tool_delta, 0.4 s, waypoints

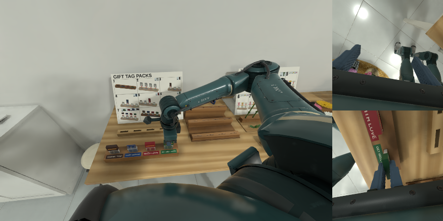R 11 447 282, 0 100 0, -10 0 100, 11. L -485 324 23, 0 100 0, 88 0 47, 110. Base. Head -28 42. Camera 537, 0 67 74, 100 0 0

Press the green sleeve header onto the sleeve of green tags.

R500500506500500500489 L500500500 B500500500 E503500
